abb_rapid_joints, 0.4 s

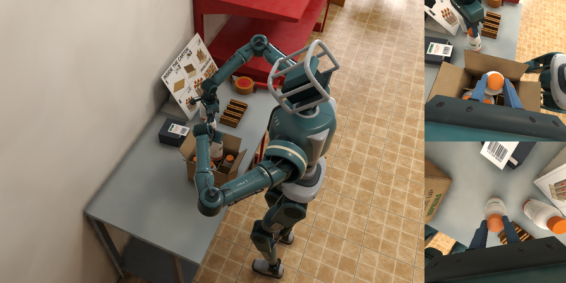R joints 106 24 -120 91 105 -67 10, 486 -109 1003, 0 0 -100, 77 -64 0, 32. L joints 97 58 -89 123 -66 63 -30, 370 100 1131, -2 -58 -82, -100 3 1, 33. Torso joints 479. Base. Camera -48 1089 2432, 25 -58 -78, -92 -39 -1
T_ROB_R: MoveAbsJ [105.8,24.3,-120.0,91.5,105.1,-66.9,9.7], vmax, fine, tool0;
T_ROB_R: g_MoveTo 32.0;
T_ROB_L: MoveAbsJ [97.4,58.2,-89.0,122.8,-65.8,62.9,-30.0], vmax, fine, tool0;
T_ROB_L: g_MoveTo 33.3;
Set_torso [479.5];
Set_base [0.0,0.0,0.0];

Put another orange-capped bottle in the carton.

T_ROB_R: MoveAbsJ [105.8,24.3,-120.1,91.5,105.0,-66.9,9.8], vmax, fine, tool0;
T_ROB_R: g_MoveTo 11.4;
T_ROB_L: MoveAbsJ [96.1,58.3,-89.7,123.1,-67.1,61.9,-30.4], vmax, fine, tool0;
T_ROB_L: g_MoveTo 23.7;
Set_base [0.0,0.2,0.0];
